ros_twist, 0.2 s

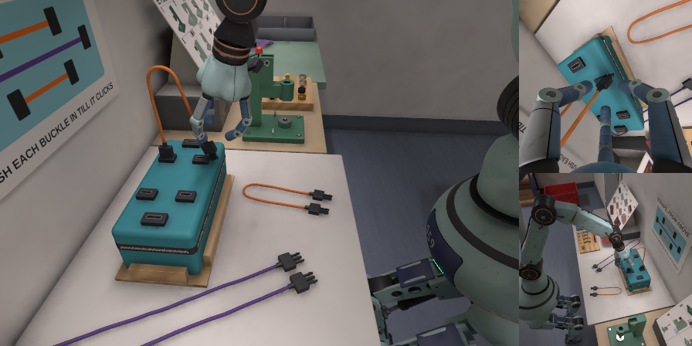R 503 -65 196, 27 -9 -96, -45 87 -21, 44, tips 0 -30 147, 26 15 147, -26 15 147. Base. Camera 374 465 499, 6 -79 -61, -100 -7 0

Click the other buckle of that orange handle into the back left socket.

twist: {linear: {x: 0.025, y: -0.018, z: -0.115}, angular: {x: 0.00, y: 0.00, z: 0.00}}
gripper: {position: 0.037}
thumb: {thumb_x: 0.000, thumb_y: 0.025, thumb_z: -0.005}
index: {index_x: -0.030, index_y: -0.015, index_z: -0.010}
middle: {middle_x: 0.022, middle_y: -0.018, middle_z: -0.004}
cmd_vel: {linear: {x: 0.000, y: 0.000}, angular: {z: 0.00}}
